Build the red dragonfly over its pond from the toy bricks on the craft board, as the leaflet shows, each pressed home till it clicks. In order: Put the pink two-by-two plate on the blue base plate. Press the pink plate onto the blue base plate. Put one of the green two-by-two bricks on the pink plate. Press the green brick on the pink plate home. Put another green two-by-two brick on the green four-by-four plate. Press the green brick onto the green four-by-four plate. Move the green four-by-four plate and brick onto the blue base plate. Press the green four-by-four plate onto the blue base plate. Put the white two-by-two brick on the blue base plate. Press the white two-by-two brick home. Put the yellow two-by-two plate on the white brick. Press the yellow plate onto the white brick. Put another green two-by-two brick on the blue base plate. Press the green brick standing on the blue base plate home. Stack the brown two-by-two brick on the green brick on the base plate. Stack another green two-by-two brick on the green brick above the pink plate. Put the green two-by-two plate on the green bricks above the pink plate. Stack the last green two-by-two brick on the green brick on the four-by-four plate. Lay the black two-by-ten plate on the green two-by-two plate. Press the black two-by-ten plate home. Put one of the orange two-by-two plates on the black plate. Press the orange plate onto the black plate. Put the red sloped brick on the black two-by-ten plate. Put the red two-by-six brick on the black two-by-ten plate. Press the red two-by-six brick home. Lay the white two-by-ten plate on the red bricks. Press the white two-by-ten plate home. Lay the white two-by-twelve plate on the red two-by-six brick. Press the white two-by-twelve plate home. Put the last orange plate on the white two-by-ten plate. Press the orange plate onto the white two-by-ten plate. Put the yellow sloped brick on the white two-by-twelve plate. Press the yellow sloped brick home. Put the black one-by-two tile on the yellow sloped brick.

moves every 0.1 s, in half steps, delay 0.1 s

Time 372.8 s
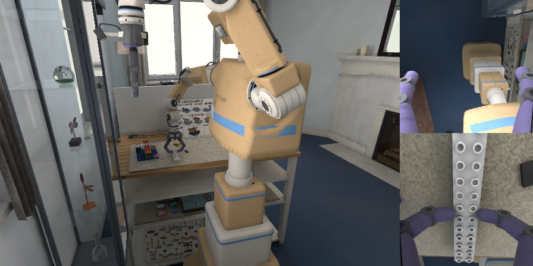C522 R459656565499600500598501522025t500479630i500520630e483547595 L459530398496600499477501597126t500575646i500426647e515475398

hold
hold
hold
hold
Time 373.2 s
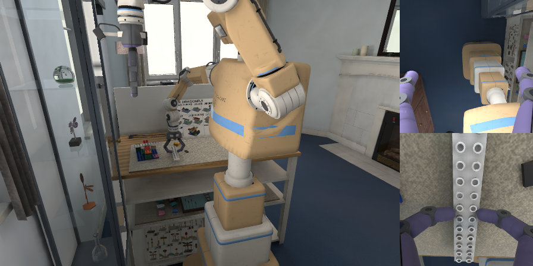C522 R459656565499600500598501522025t500479630i500520630e482547595 L459530398496600499477500597126t500575646i500426647e514475398

hold
hold
R502470500
R502444500
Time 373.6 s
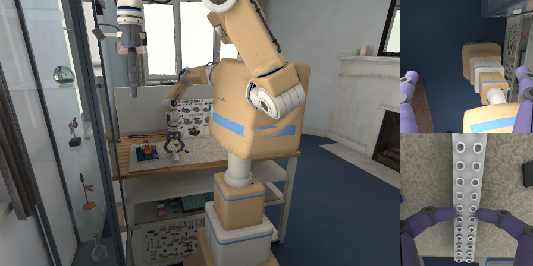C522 R458656565499600500598501522025t500479630i500520630e482547595 L458530398496600499477501597126t500575646i500426647e514475398

R492432502500508500500
R483434506500516500500
R475446507500526500500
R473462508500534500500
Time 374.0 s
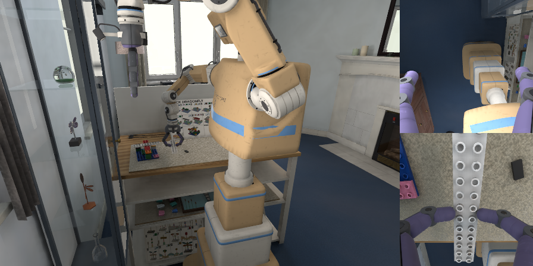C522 R456644566498600499599502517025t500479630i500520630e487543598 L459530398496600499477500597126t500575646i500426647e514475398

R467472509502540498500
R468476511502540498500
R466480511500540500500
R466484511500538502500
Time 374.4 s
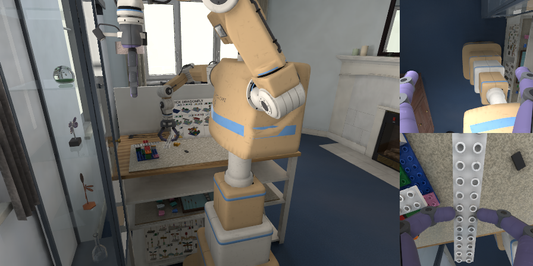C522 R450638569499600500600501490025t500479630i500520630e486541597 L458530398496600499477501597126t500575646i500426647e514475398

R464486512500540500500
R464488512502540500500
R462488512502540500500
R461490510500538502500
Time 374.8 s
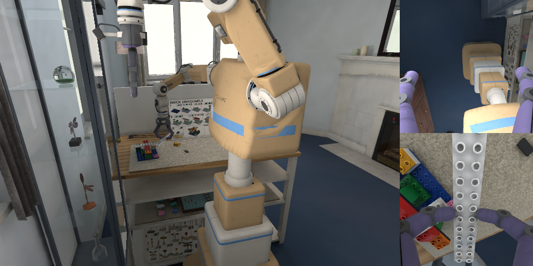C522 R442636572499600500593501462025t500479630i500520630e483541596 L458530398496600498477501597126t500575646i500426647e514475398

R462490512500538502500
R464488512500540500500
R464488512502540500500e473494479
R463490510502538502500e471494477
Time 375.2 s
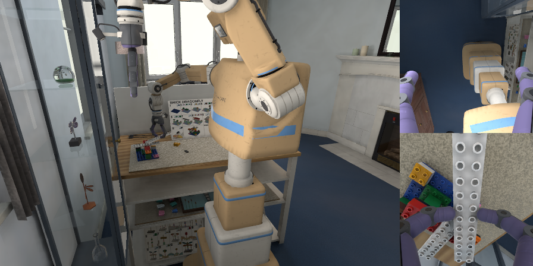C522 R434634575499600500578501438025t500479630i500520630e478541593 L458530398496600499477501597126t500575646i500426647e514475398

R459490511500540502500
R462492512500540502500
R464496512500540500500
R464498512500538500500
